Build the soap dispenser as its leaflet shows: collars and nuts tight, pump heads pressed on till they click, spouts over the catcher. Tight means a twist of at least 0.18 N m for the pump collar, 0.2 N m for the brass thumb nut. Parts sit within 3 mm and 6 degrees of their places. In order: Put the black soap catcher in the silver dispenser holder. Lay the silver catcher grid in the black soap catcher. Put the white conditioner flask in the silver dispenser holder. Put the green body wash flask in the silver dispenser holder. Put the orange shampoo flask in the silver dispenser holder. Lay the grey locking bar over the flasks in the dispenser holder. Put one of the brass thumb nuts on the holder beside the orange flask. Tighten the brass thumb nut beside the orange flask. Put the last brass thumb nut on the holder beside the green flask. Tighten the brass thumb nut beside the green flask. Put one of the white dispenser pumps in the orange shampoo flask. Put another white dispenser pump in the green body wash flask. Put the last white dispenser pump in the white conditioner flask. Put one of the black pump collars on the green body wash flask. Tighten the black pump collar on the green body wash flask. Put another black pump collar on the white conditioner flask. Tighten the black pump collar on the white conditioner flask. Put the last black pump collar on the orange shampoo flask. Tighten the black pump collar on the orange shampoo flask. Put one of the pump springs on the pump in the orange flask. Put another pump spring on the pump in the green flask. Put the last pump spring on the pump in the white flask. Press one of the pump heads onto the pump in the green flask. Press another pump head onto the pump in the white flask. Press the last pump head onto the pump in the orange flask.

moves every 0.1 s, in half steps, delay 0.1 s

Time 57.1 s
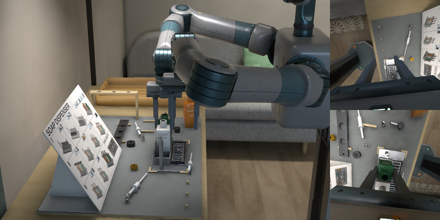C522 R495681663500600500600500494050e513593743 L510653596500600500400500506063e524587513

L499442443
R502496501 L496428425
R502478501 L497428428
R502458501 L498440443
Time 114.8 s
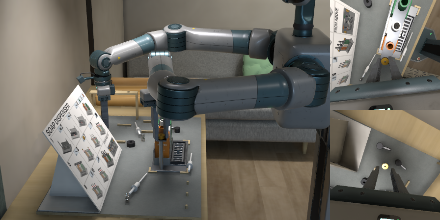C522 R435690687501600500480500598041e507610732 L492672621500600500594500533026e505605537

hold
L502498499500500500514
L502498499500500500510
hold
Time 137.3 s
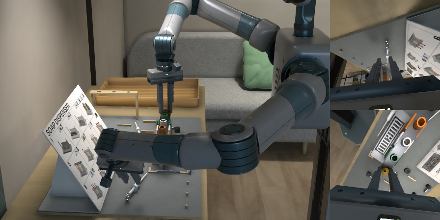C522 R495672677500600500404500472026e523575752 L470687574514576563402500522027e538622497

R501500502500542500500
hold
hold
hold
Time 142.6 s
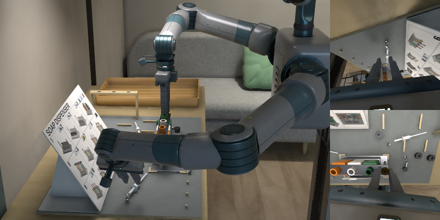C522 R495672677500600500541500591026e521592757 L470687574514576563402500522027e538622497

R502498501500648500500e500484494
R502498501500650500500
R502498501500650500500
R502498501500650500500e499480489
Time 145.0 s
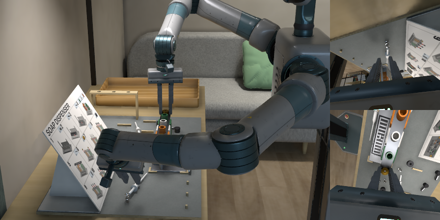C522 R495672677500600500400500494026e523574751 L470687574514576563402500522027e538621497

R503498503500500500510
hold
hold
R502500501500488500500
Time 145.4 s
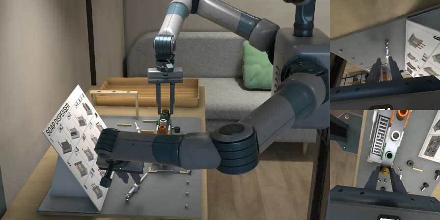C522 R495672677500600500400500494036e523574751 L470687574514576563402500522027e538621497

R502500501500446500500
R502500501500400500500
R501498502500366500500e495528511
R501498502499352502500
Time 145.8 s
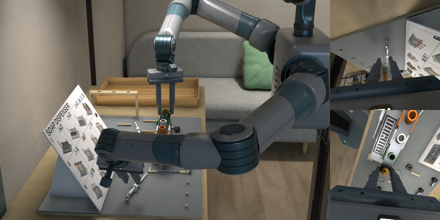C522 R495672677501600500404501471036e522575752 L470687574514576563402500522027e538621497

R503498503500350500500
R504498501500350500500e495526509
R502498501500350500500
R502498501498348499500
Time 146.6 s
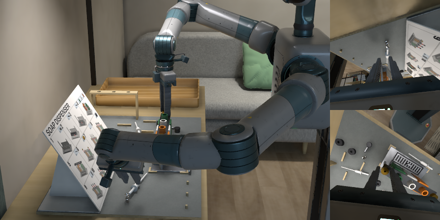C522 R495672677500600500550500413036e521585755 L470687574514576563402500522027e538622497

R503498503500352500500
R501498502498352499500
R503498503500352500500e496522505
R501500502500354500500
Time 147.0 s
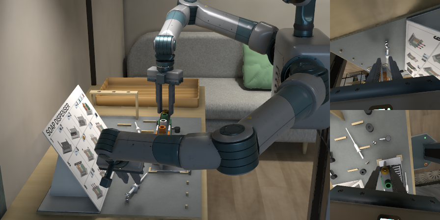C522 R495672677500600500598500479036e521588756 L470687574514576563402500522027e538622497

R504500501500354500500e497516503
R504500501500354500500
R502498501500352500500
R502498501500352500500e497520503
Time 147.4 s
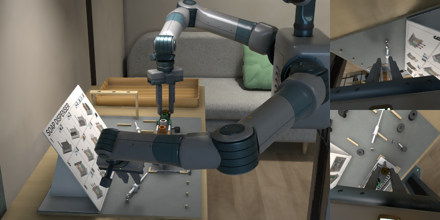C522 R495672677500600500587500549036e521590757 L470687574514576563402500522027e538622497

R501498502500352500500
R501498502500352500500e498514501
R502498501500352500500
R502500501500352500500
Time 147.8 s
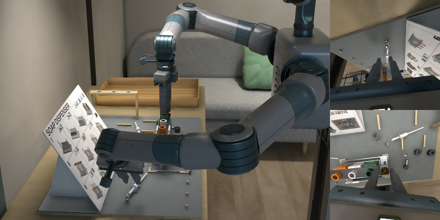C522 R495672677500600500512500599036e520593757 L470687574514576563402500522027e538621497

R502498501500366500500e498516501
R503498503500408500500
R503498503500452500464
hold
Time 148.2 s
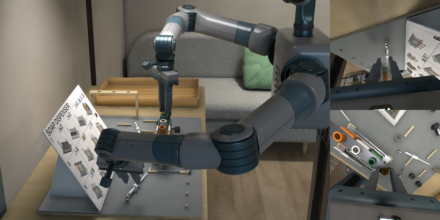C522 R495672677500600500449500586036e520595758 L470687574514576563402500522027e538622497

hold
hold
hold
hold
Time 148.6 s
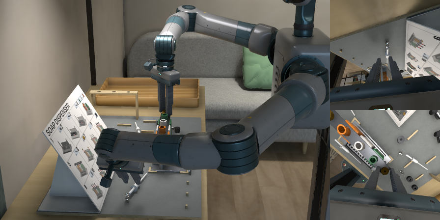C522 R495672677500600500443500582033e520595758 L470687574514576563402500522027e538622497

hold
hold
R501500502500514500500
R501500502500556500500
R501500502500600500500e499490496
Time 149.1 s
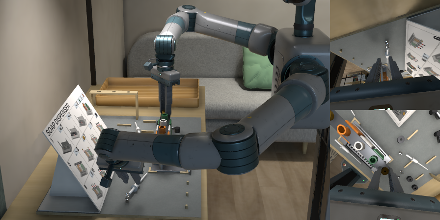C522 R495672677500600500444500583025e520595758 L470687574514576563402500522027e538622497

R501500502500632500500
R501500502500644500500
R501500502500648500500e500486494
R501500502500648500500
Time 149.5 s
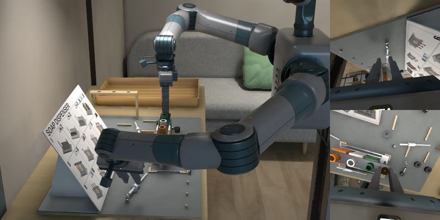C522 R495672677500600500504500600025e520594757 L470687574514576563402500522027e538622497

R501500502500650500500
R501500502500650500500e500484494
R501500502500650500500
R502500501500648500500
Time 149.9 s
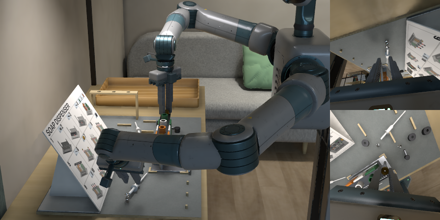C522 R495672677500600500577500563025e521591757 L470687574514576563402500522027e538622497

R502500501500648500500e499484491
R502500501500648500500
R502500501500650500500
R501500502500650500500e500482492
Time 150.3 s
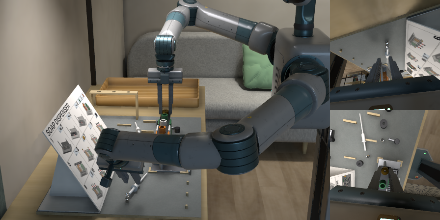C522 R495672677500600500599500485025e521588756 L470687574514576563402500522027e538621497

R501500502500650500500
R502500501500648500500
R502500501500648500500e502482494
R502500501500650500500
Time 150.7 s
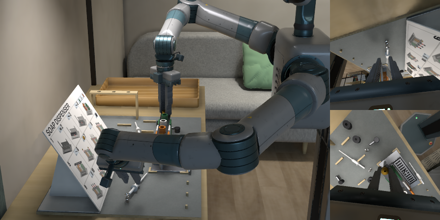C522 R495672677500600500545500411025e521584755 L470687574514576563402500522027e538622497

R502500501500650500500e502474488
R502500501500650500500
R502500501500648500500
R502500501500648500500
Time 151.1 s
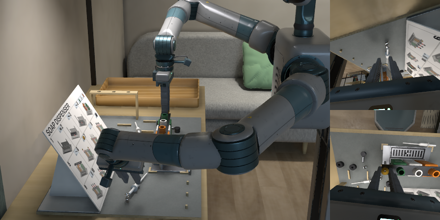C522 R495672677500600500473500404025e522581754 L470687574514576563402500522027e538621497

R502500501500648500500e502476488
R502500501500650500500
R502500501500642500500
R502500501500602500500
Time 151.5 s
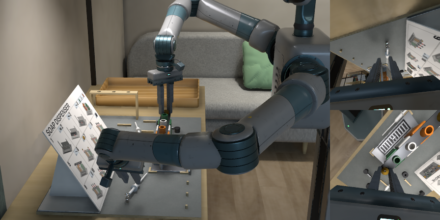C522 R495672677500600500411500455025e522577753 L470687574514576563402500522027e538621497

R502500501500556500500
R502500501500522500500
hold
hold
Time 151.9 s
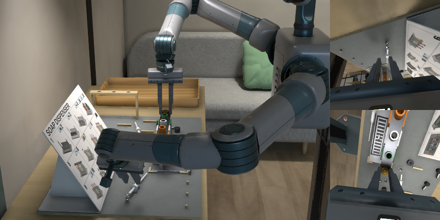C522 R495672677500600500400500499025e523574752 L470687574514576563402500522027e538621497

hold
R502500501500498500514
R502500501500498500511
hold
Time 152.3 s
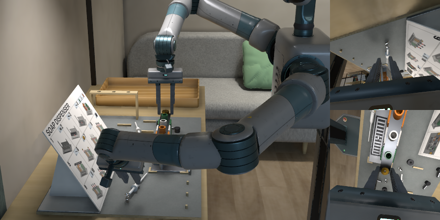C522 R495672677500600500400500499039e523574752 L470687574514576563402500522027e538621497

R503498503500500500500
R503498503500474500500
R503498503500430500500e497514503
R501498502500386500500
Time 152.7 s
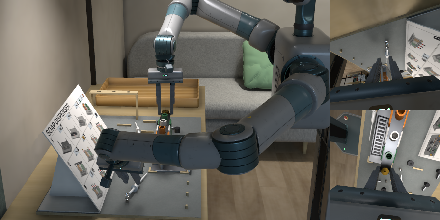C522 R495672677500600500400500493036e523575752 L470687574514576563402500522027e538621497

R501498502500362500500
R501498502500352500500e493528508
R503500503500350500500
R501498502500348500500
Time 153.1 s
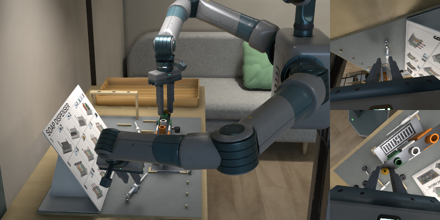C522 R495672677501600500433501426036e522578753 L470687574514576563402500522027e538622497

R504500501500348500500e494528506
R502498501498348499500
R502498501498348499500e496526507
R501500502498350499500
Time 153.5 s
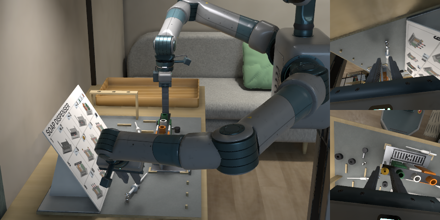C522 R495672677501600501512500401036e521582754 L470687574514576563402500522027e538621497

R501500502499350502500e496522505
R503500503500348500500
R504498501500348500500
R502498501500348500500e496522505
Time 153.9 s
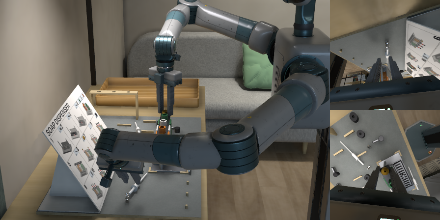C522 R495673677500600501583500444036e521586755 L470687574514576563402500522027e538621497

R501500502500350500500
R501500502500348500500e497518503
R503498503500348500500
R504498501500348500500
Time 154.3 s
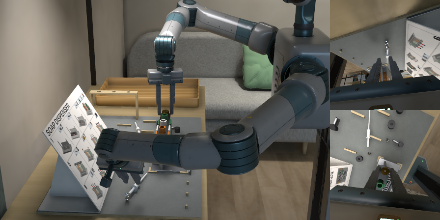C522 R495673677500600500593500536036e520590756 L470687574514576563402500522027e538621497

R502498501500350500500e498516501
R502500501500350500500
R502498501500348500500
R502498501500374500500
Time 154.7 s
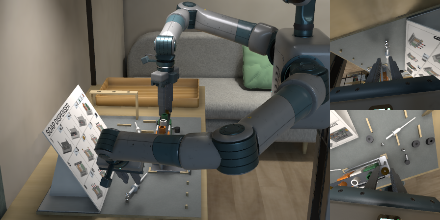C522 R495673677499600500544500590036e520592757 L470687574514576563402500522027e538622497

R503498503500420500500
R503500503500462500464
hold
hold
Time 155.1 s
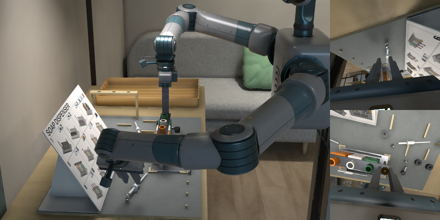C522 R495672677500600500499500600026e520594758 L470687574514576563402500522027e538622497

hold
R502498501500526500500e498490493
R502500501500570500500
R502500501500610500500
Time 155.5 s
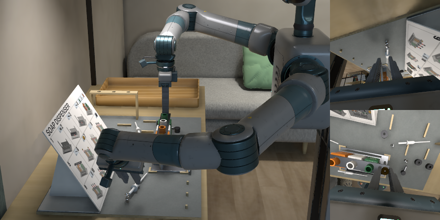C522 R495672677500600500506500600026e520594758 L470687574514576563402500522027e538622497

R502500501500634500500
R504498501500642500500e500484494
R504498501500646500500
R502498501500646500500
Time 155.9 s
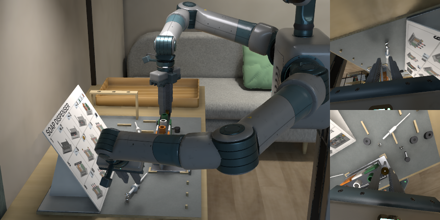C522 R495673677500600500571500570026e520592757 L470687574514576563402500522027e538622497

R502498501500646500500e500484494
R502498501500646500500
R502498501500646500500
R502498501500646500500e500484494
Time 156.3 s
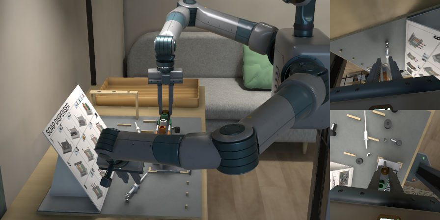C522 R495673677500600500599500485026e521588756 L470687574514576563402500522027e538622497

R502498501500646500500
R502498501500646500500e502480494
R502498501500646500500
R502498501500646500500
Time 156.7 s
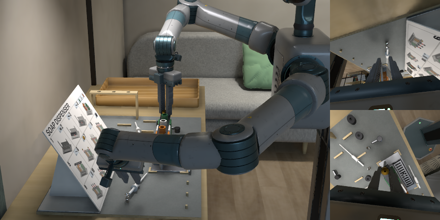C522 R495673677500600500565500424026e521586755 L470687574514576563402500522027e538622497

R502498501500646500500e502480494
R502498501500646500500
R502498501500648500500
R502498501500648500500e503476490
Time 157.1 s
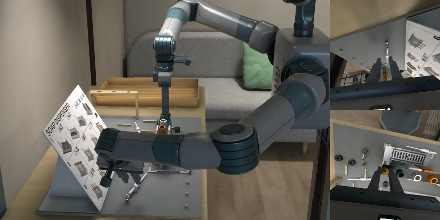C522 R495673677501600500488500401026e521583754 L470687574514576563402500522027e538622497

R502498501499648502500
R502498501499622502500
R502498501500580500500
hold
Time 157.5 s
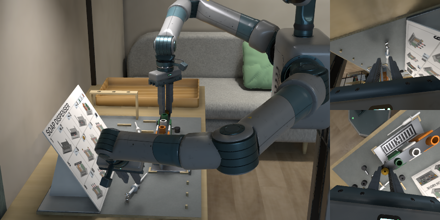C522 R495673677500600500423500436026e522579753 L470687574514576563402500522027e538622497

R501498502
hold
hold
R501498502500502500514 L499514510500504500500
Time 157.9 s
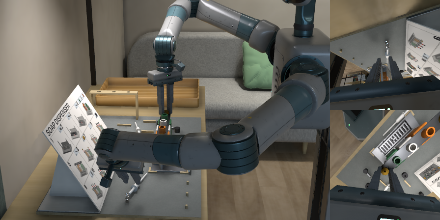C522 R495673677501600500417500444026e522578753 L470687574514576563402500522027e538622497

R501498502500502500511 L496532520500508500500
L492554533500512500500
R501494502 L492566539500512500500
R501474502 L495566538502510501500
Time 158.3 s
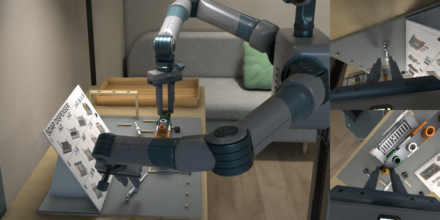C522 R495673677501600500417501445037e522578753 L469693577517576563403500526027e535624499

R504452501 L501554532
R504436501 L502534520499504502500
R504436499
R502454501
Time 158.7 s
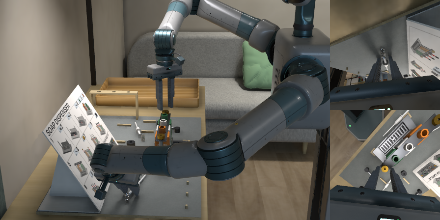C522 R495664677500600500417500445037e524574754 L469702582520576562405500530027e530629504

R502476501
hold
L502498501500500500473
hold
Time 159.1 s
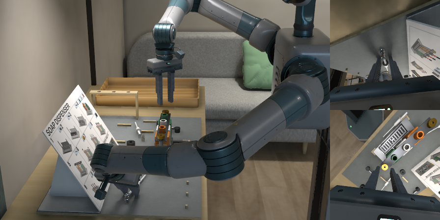C522 R495661676501600500417500445037e525573754 L469702582520576562405500530024e530629504

hold
hold
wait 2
R503488511 L504474501e496484501
R505476525499500502505 L504448501
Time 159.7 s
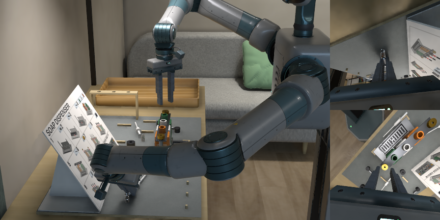C522 R495661676501600500417501445037e525572754 L469702582520576562405500530007e530630504

R508466550499498502500e532486539 L501408502
R511464574 L503380503
R510468591500498500500 L503360503
R511472595500498500500 L505354504498502499500
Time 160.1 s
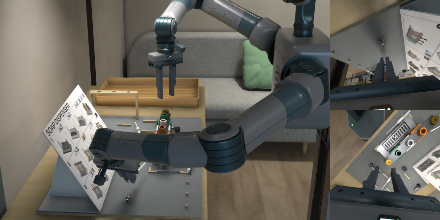C522 R496656684500600500417500444042e530570759 L469688582519576562405500530007e531623503

R509478580 L509356513491508501500
R507484561500498500503e526508531 L516364524482514505500e477424520
R506490535e519502520 L524380537471522512500
R503494518500498500495 L531398543464528516500
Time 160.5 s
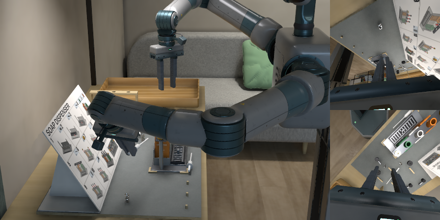C522 R497653697500600499418500443045e538571770 L470665584521580557406500534007e531613502

L534420548461532519500
L535434550458534521500
L532448552459534523500
L530456553461534526500
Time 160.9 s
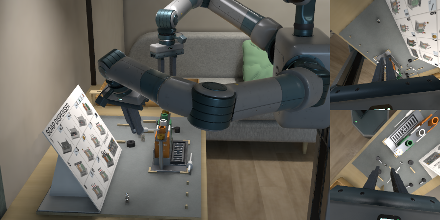C522 R497653698500600499418500443040e539571771 L475652592519592534414499550007e524600509

L528462552463534526500
L528464552464534529500e466432571
L528466552465532531500
L528468552467532534500
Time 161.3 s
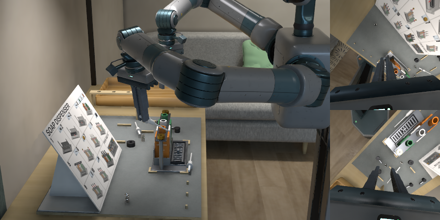C522 R497653698500600499418500443040e539571771 L479646600509599510425500566007e518590520

L525466554469532534500
L525466556471534535500
L524466558472534536500
L524466559474534538500
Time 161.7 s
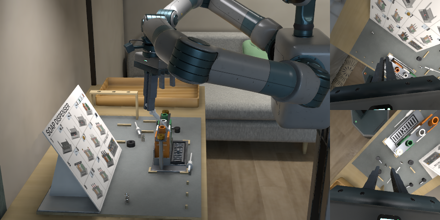C522 R497653698500600499418500443040e539571771 L483640610487599491441500580007e513576535

L524466559476534539500
L522466559477532541500
L524466559479532542500
L523466561481532542500e499444585
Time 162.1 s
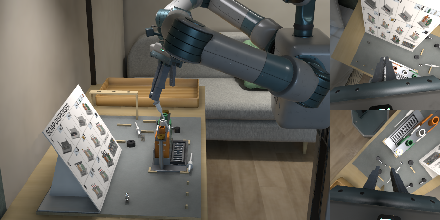C522 R497653698500600499418500443040e539571771 L487635620462591482457500590007e512567548

L523468561483534543500
L523470561485534542500
L521480554490530539500
L518488545493524531500
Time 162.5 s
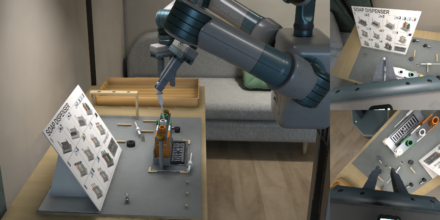C522 R497653698500600499418500443040e539571771 L490630631439577484474500597007e512559561

L513496527496514520500
L507498512499508510500
hold
hold
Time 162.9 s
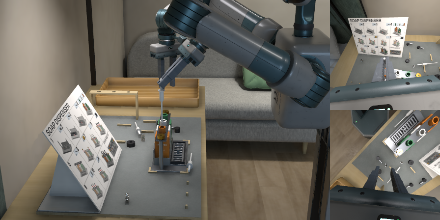C522 R497653699500600499418500443040e539571771 L491630634431571487481500598007e512557567

hold
hold
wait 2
R503498497 L502500494
R502498494 L502500494499498502500
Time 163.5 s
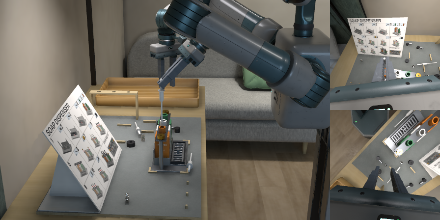C522 R497653698500600499418500443040e539571771 L491630634431571487481500598007e512557566

hold
L503498497
R502498499 L503498497500500500500
hold
